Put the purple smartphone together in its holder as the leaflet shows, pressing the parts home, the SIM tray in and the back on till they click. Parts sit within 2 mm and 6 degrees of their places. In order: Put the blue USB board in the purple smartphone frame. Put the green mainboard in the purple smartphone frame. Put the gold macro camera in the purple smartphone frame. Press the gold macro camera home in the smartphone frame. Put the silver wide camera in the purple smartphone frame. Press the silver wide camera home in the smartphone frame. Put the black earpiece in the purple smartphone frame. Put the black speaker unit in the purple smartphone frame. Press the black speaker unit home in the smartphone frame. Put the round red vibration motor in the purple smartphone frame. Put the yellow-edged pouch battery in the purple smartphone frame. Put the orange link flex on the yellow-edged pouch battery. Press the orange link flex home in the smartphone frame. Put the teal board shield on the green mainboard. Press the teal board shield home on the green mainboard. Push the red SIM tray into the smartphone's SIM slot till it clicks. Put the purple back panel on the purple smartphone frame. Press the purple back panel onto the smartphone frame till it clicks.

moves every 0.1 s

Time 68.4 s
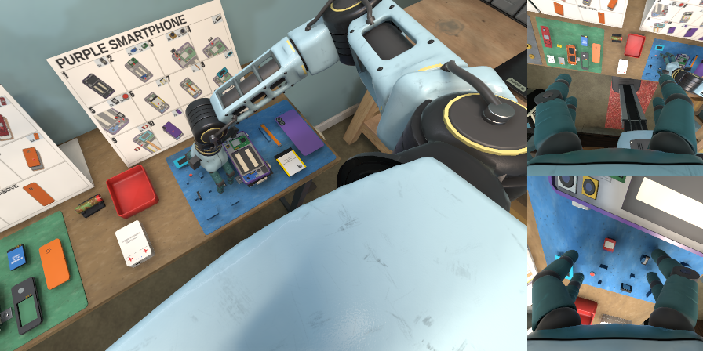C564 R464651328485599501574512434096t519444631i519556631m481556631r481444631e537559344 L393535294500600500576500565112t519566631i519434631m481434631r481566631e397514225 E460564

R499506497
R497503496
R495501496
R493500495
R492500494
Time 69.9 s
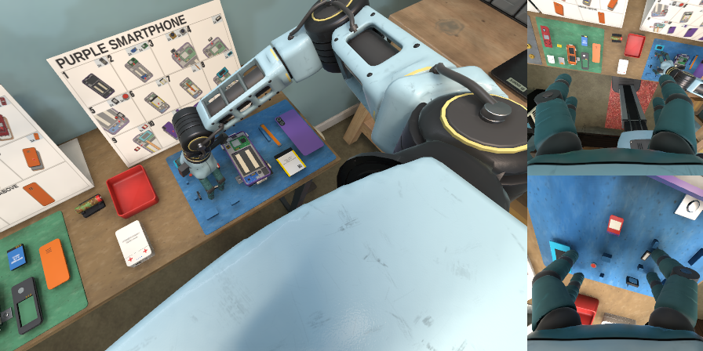C564 R458652324485599501574512434097t519444631i519556631m481556631r481444631e530562343 L393535294500600500576500565112t519566631i519434631m481434631r481566631e397514225 E460564

R499499499
R501496499
R502492499
R502490499
R501491499
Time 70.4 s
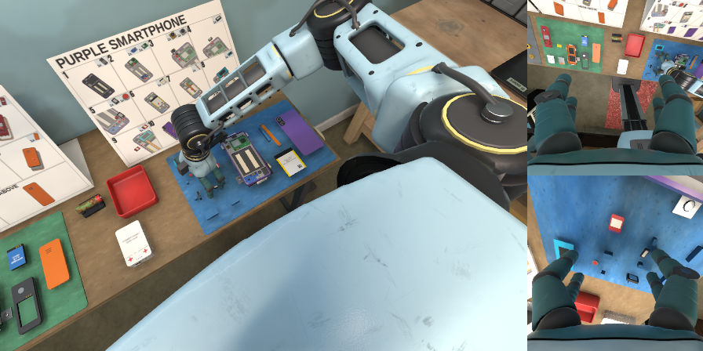C564 R458650324484599501574512434097t519444631i519556631m481556631r481444631e531560343 L393535294500600500576500565112t519566631i519434631m481434631r481566631e397514225 E460564

R500494499
hold
hold
hold
R505495500
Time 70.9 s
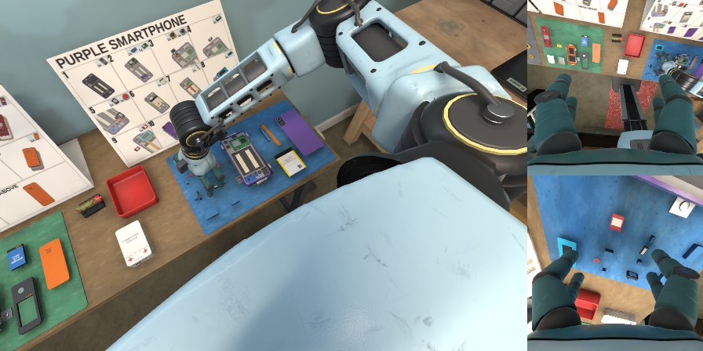C564 R458648324484599501574512434097t519444631i519556631m481556631r481444631e532560343 L393535294500600500576500565112t519566631i519434631m481434631r481566631e397514225 E460564

R513489502500500498500
R527483507500500496500
R540481511500500494500
R549480514500500493500e541481503
R552480514499500492500
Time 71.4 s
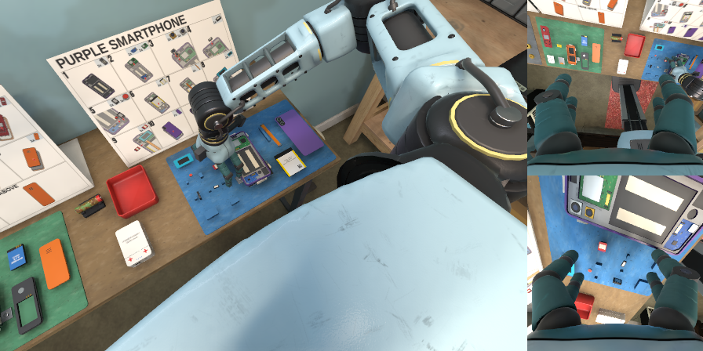C564 R473640329491600501575508434097t519444631i519556631m481556631r481444631e544554345 L393535294500600500576500565112t519566631i519434631m481434631r481566631e397514225 E460564

R548482513499500492500
R541484511499500493500
R531488508500500494500
R522492505500500495500
R512496502
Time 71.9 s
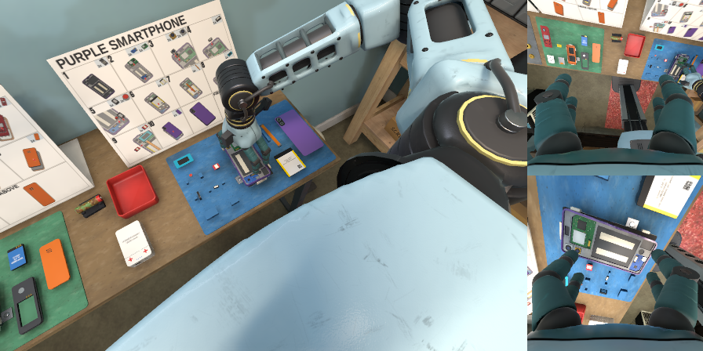C564 R488634334498600500575501434097t519444631i519556631m481556631r481444631e558550343 L393535294500600500576500565112t519566631i519434631m481434631r481566631e397514225 E460564

R505499500
hold
hold
hold
R494505495500502500500t500506500i500495500m500496500r500504500
R487511490499506501500
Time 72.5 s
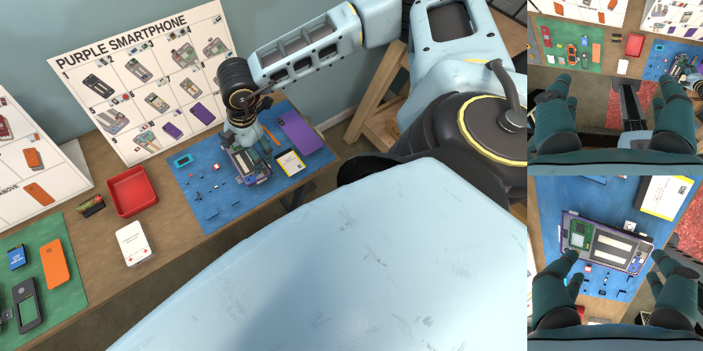C564 R489634334500600500575500434095t519445631i519556631m481555631r481445631e559550343 L393535294500600500576500565112t519566631i519434631m481434631r481566631e397514225 E460564

R477519483498511502500t500506500r500504500
R468526478497515503500t500506500i500495500m500496500r500504500
R462530473497518504500t500506500i500495500m500496500r500504500e460517503
R461532472497519505500t500506500i500495500m500496500r500504500
R464529474498518505500t500506496i500495500m500496500r500504500
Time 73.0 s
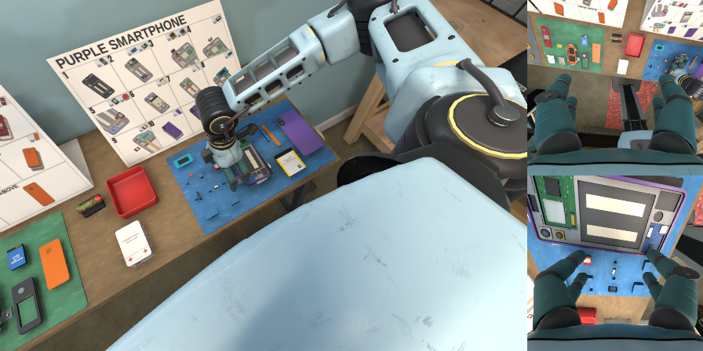C564 R477644326498600497560499420079t519455631i519550631m481550631r481450631e545555345 L393535294500600500576500565112t519566631i519434631m481434631r481566631e397514225 E460564

R500502499501501500500t500502497i500498501m500498500r500502500
Rt500496501
Ri500498501
R499501499
Ri500497500
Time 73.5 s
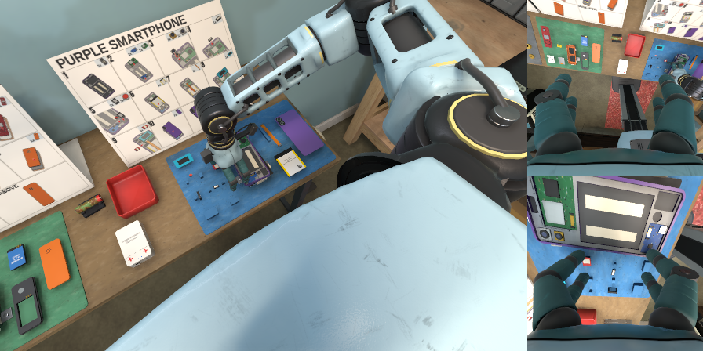C564 R477644326498600497560498420080t519453631i519549631m481548631r481452631e544555345 L393535294500600500576500565112t519566631i519434631m481434631r481566631e397514225 E460564

R498501498t500504498i500494500m500496499r500504499
R491506494500503502500t500505497i500495500
R483511490499507503500t500506495i500494499m500496498r500505497
R471519482499513506500t500506491i500493497m500494491r500506491
R459525474499518508500t500505491i500489492m500495491r500505491
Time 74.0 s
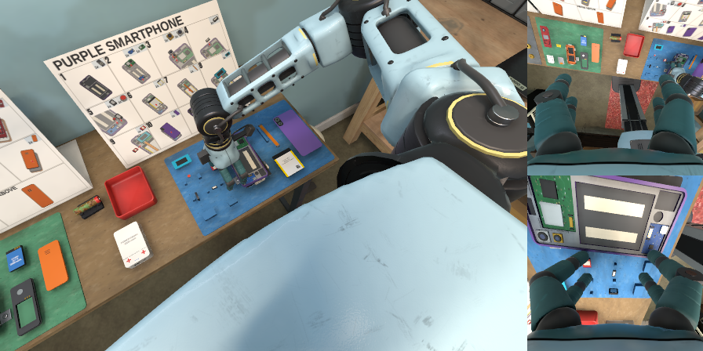C564 R475645325499600495559497420074t519460626i519550628m481543629r481458628e540556344 L393534294499600500576501565112t519566631i519434631m481434631r481566631e395514224 E460564

R497500499501501499500t500499502i500492501m500501500r500499501 B500500500
Rt500496507i500490503m500503504r500497504
Rt500497507i500489505
R498499499501503502500t500498503i500488503
Ri500487502
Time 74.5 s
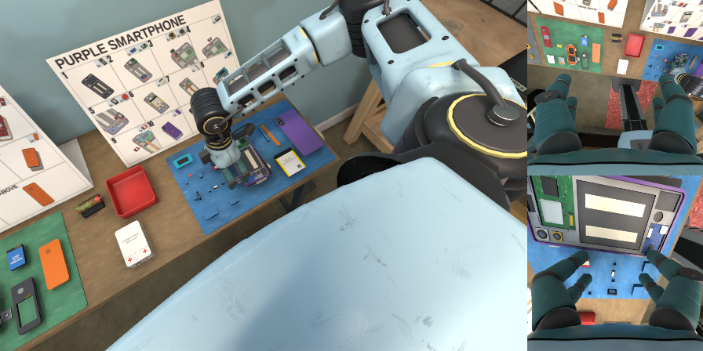C564 R477645326501600496560496420075t519458629i519549629m481543629r481457628e542556345 L393534294500600500576500565112t519566631i519434631m481434631r481566631e396514225 E460564

Ri500486501
R498500499i500485501
R499500499i500484500
R500500499i500484500
R500500499i500485499
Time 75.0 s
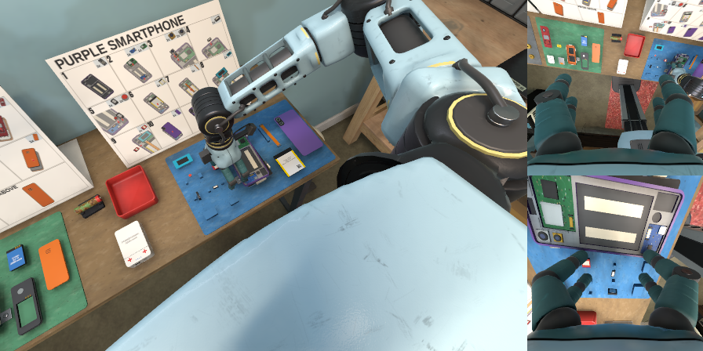C564 R477645326500600496559497420070t519457629i519543630m481543629r481457629e543556345 L393535294500600500576500565112t519566631i519434631m481434631r481566631e397514225 E460564

R498501498500502501500
R494504496500503502500
R489508493500505503500i500492499
R482514490500508504500
R474519485499511505500t500501500i500493500
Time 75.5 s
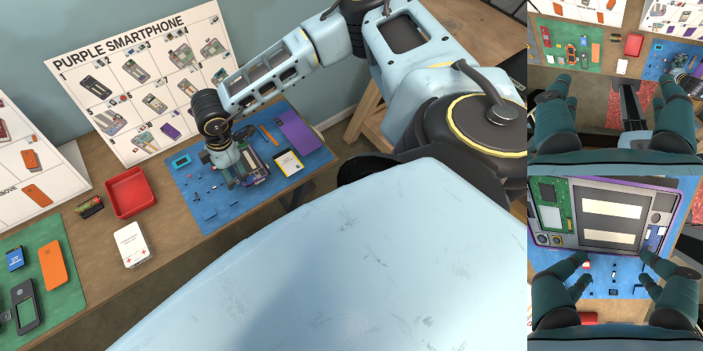C564 R475645326500600497558497418067t518457629i519540627m481543629r481457629e540557344 L393534294500600500576501565112t519566631i519434631m481434631r481566631e395514225 E460564

R497501498500500500500 B500500500
R496501499501501500500i500494503 B500500500
Rt501501500
Ri500493503
hold
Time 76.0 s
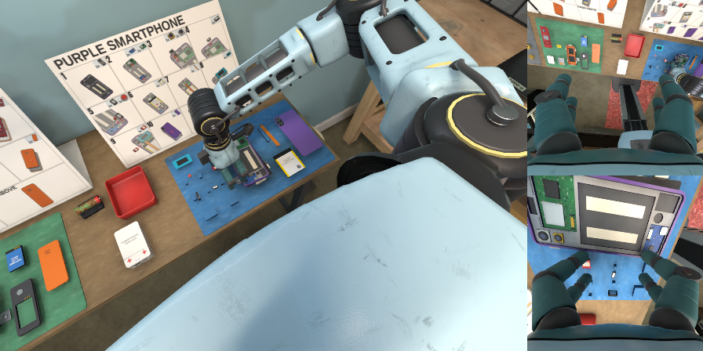C564 R477645326503600497560496420068t519458629i519542629m481543629r481457629e541556345 L393535294500600500576500565112t519566631i519434631m481434631r481566631e397514224 E460564

hold
R498502498i500494501
R498501499
R499501499i500495500
R500500499t500501498i500495497m500498497r500502497
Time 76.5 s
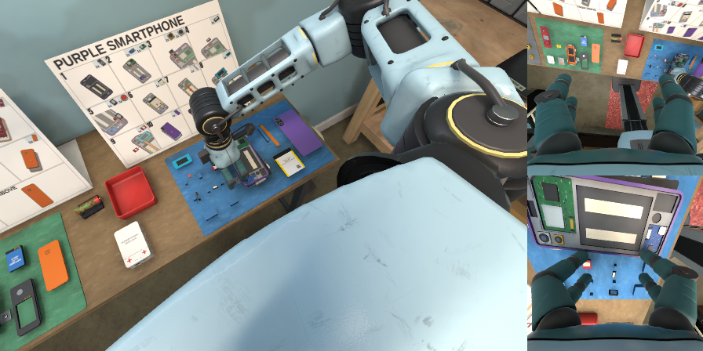C564 R477645326502600497559496419067t519458629i519541630m481543629r481457629e542556345 L393535294500600500576500565112t519566631i519434631m481434631r481566631e397514225 E460564

R500499499t500505491i500496491m500495491r500505491
R499497499i500497491m500495491r500505491
R499496499t500506492i500496492m500495492r500505492
R500497498500501500500t500506493i500494493m500494493r500506493
Rt500507494i500494494m500493494r500507494
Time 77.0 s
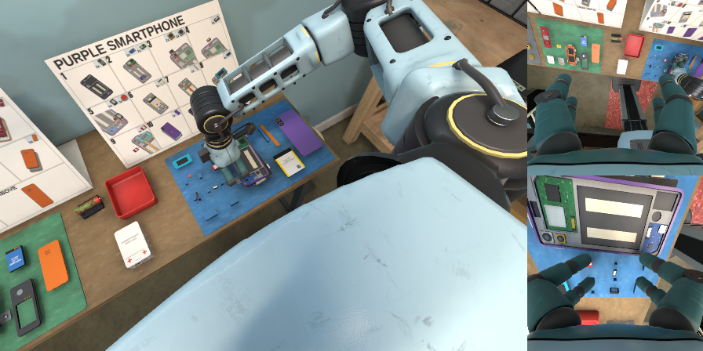C564 R477644326501600497558497418056t519465618i519537620m481536619r481464619e543556345 L393535294500600500576500565112t519566631i519434631m481434631r481566631e397514225 E460564

Rt500507494i500493494m500493494r500507494
R497498497t500505495i500494494m500494495r500506495
R493494495t500504496i500495495m500495496r500505496
R488481492t500503497i500496496m500497497r500503497
R485465490t500503498m500497497r500503497
